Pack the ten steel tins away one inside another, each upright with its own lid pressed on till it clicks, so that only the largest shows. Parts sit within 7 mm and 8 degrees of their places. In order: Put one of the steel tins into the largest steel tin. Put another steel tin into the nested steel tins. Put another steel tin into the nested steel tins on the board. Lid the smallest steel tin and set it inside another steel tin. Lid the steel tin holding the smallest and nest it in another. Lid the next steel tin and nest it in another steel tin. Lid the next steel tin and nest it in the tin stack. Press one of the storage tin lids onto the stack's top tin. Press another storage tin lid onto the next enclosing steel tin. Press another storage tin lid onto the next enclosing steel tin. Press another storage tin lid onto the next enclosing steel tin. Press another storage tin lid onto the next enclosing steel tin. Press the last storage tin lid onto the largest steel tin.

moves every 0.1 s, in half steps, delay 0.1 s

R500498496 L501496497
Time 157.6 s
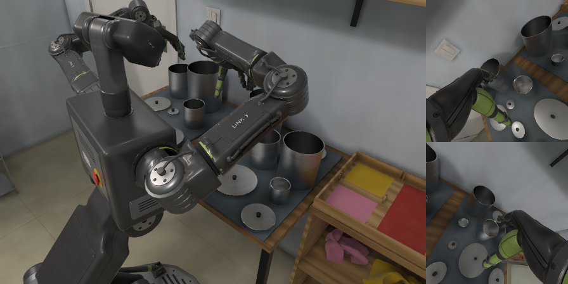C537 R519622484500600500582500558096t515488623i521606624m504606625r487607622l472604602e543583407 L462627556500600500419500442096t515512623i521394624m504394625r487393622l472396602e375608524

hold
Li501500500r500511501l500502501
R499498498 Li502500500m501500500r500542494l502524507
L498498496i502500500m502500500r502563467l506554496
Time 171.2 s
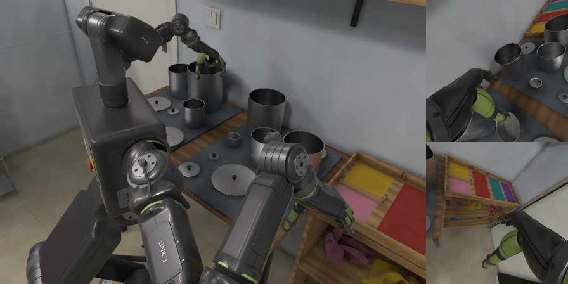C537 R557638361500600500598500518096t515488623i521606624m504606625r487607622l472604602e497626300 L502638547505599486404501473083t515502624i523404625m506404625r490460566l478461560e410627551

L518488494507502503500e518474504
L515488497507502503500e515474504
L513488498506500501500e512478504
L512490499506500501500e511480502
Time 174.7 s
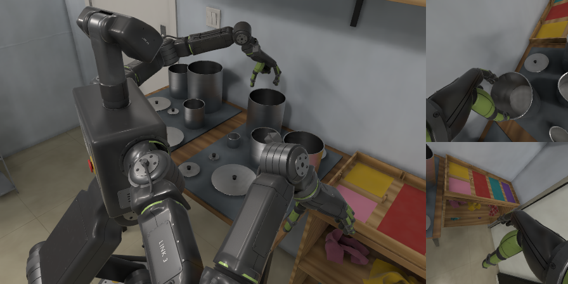C537 R557638361500600500598500518096t515488623i521606624m504606625r487607622l472604602e496626300 L557645540499600500403499474083t515502624i523404625m506404625r490460566l478461560e461616543

L503534498
L496520501
hold
hold
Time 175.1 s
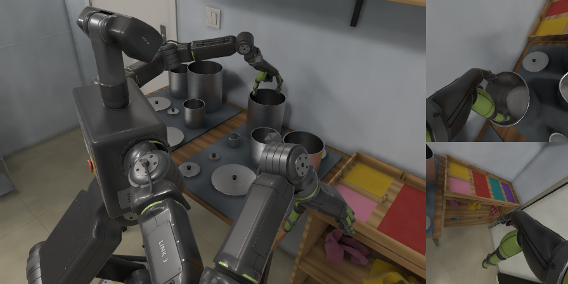C537 R558638361500600500598500518096t515488623i521606624m504606625r487607622l472604602e496626300 L558651540499600500403499474083t515502624i523404625m506404625r490460566l478461560e461619543

hold
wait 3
L496496501
hold
hold
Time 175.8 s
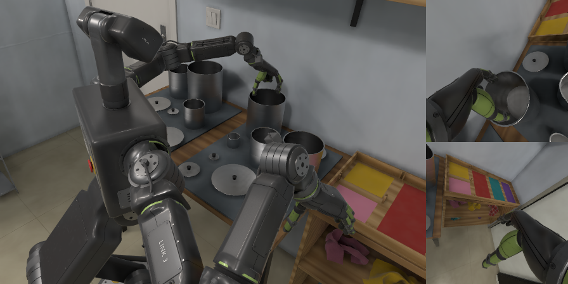C537 R557638361500600500598500518096t515488623i521606624m504606625r487607622l472604602e496626300 L558651540500600500403500474083t515502624i523404625m506404625r490460566l478461560e460619543

hold
L500510503
L501526504
L500540503
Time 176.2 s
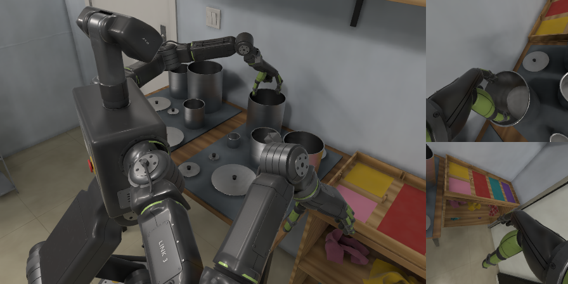C537 R557638361500600500598500518096t515488623i521606624m504606625r487607622l472604602e496626300 L558654540500600500403500474083t515502624i523404625m506404625r490460566l478461560e460620543

L498548501e492518503
L497548500e492516503
L496544498
L496536498
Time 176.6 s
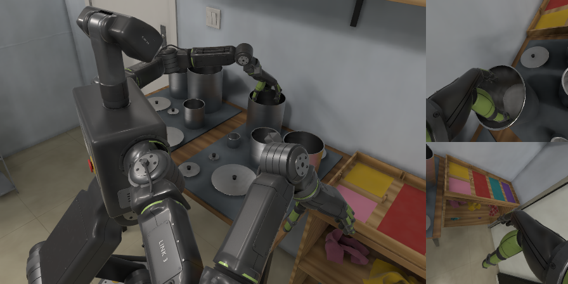C537 R557638361500600500598500518096t515488623i521606624m504606625r487607622l472604602e496626300 L558663540500600500403500474083t515502624i523404625m506404625r490460566l478461560e460623544

L496528498
L497516500
hold
hold
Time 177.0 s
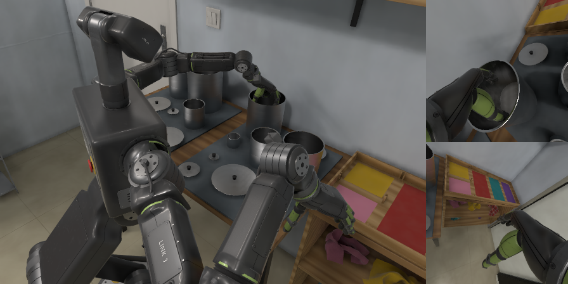C537 R557638361500600500598500518096t515488623i521606624m504606625r487607622l472604602e496626300 L558668540500600500403500474083t515502624i523404625m506404625r490460566l478461560e459626544

hold
Lt498512498i498493499m498487499
Lt497517496i499486496m498486498
Lt498517495i500486496m499486498
Lt498519491i501487495m500486496
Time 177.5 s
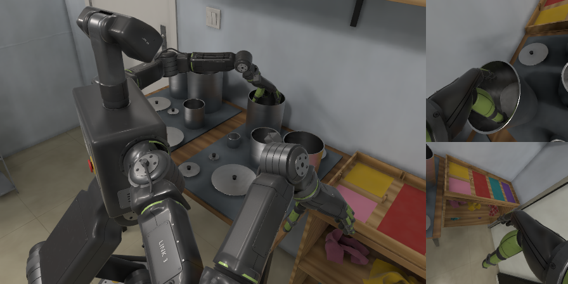C537 R558638361500600500598500518096t515488623i521606624m504606625r487607622l472604602e496626300 L558668540500600500403500474096t513513623i522394623m504392624r490460566l478461560e459626544

Li501487494m500486496
Lt500517492i501487494
Lt504520490i501488493m500486496
Lt506521489i500488493m499486495
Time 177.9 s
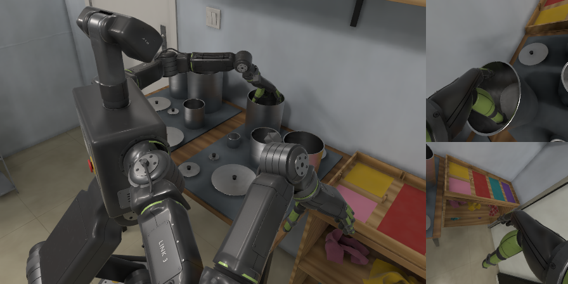C537 R557638361500600500598500518096t515488623i521606624m504606625r487607622l472604602e496626300 L558668540500600500403500474096t511512623i523384620m505389624r490460566l478461560e459626544

Lt508522489i500490494m499486495
Lt507523487i499494496m498486495
hold
hold
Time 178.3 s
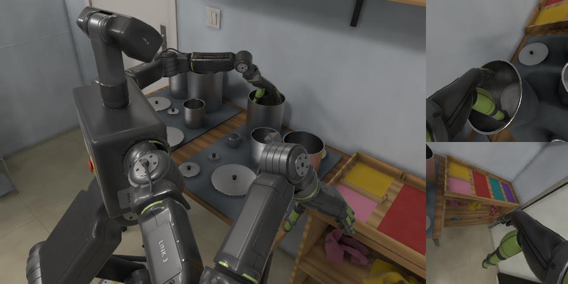C537 R558638361500600500598500518096t515488623i521606624m504606625r487607622l472604602e496626300 L558668540500600500403500474096t517511623i523383619m504388625r490460566l478461560e459626544

L496494501t499517493i502488493m500486495
L494490502t497520491
L497484502t497520491i503488493m500486495
L497476502t498519491i503488492m499486494
